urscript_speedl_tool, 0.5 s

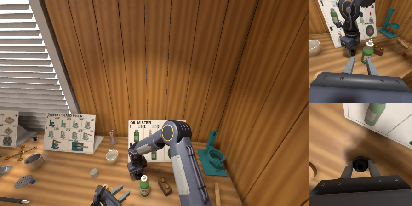R -103 759 467, 0 100 0, 88 0 48, 44. L -145 636 314, 50 46 73, 83 -2 -56, 36. Base. Camera 778, 0 46 89, 100 0 0

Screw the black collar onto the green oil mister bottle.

speedl(in_tool([-0.017, 0.000, -0.191, 0.00, 0.00, -0.19]), a=5) # right
rq_move(172) # right
speedl(in_tool([-0.024, 0.041, 0.070, -0.13, 0.51, 0.06]), a=5) # left
rq_move(81) # left
set_base([0.000, 0.000, 0.000])
